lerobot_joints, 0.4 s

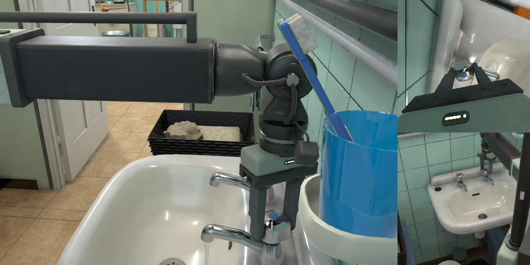R joints -46 239 0 -90 61, 577 547 129, 0 0 -100, -26 -97 0, 51. Torso joints 685. Camera 879 150 508, -72 57 -40, 62 78 0
{"j1.pos": -46.1, "j2.pos": 238.8, "j3.pos": 0.0, "j4.pos": -89.9, "j5.pos": 61.1, "grip.pos": 47, "t1.pos": 685.2}

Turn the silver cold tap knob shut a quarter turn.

{"j1.pos": -46.1, "j2.pos": 238.7, "j3.pos": 0.0, "j4.pos": -89.9, "j5.pos": 77.8, "grip.pos": 41, "t1.pos": 685.2}
